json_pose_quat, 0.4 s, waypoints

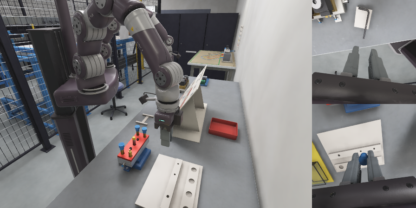R 342 -486 999, 2 -1 -100, 50 87 0, 18. L 486 232 1012, 0 0 -100, -78 -63 0, 24. Base. Camera 247 -892 1353, 13 88 -47, 99 -14 0
{"right": {"position": [0.342, -0.486, 0.999], "rotation": [0.010, 0.258, 0.966, -0.001], "gripper": 0.018}, "left": {"position": [0.486, 0.232, 1.012], "rotation": [0.002, -0.902, 0.431, 0.000], "gripper": 0.024}, "base": [0.000, 0.000, 0.000]}

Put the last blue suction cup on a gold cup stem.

{"right": {"position": [0.229, -0.468, 1.013], "rotation": [0.004, 0.260, 0.965, -0.001], "gripper": 0.000}, "left": {"position": [0.485, 0.233, 1.012]}}
